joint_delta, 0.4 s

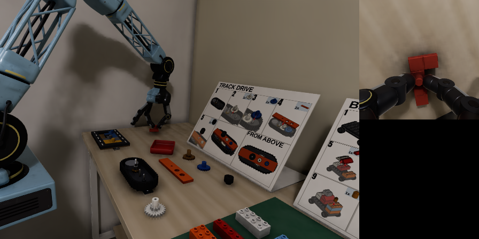R joints -17 25 -9 102 9 55 -130, 683 126 43, -5 5 -100, -69 72 7, 9, tips 0 -17 176, 30 105 171, 0 15 179, -30 106 171. Torso joints 290. Camera 45 -665 316, 69 68 -24, 71 -70 6

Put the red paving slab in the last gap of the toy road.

R482474468523520500650491t500504499i500500500m500493498r500500500
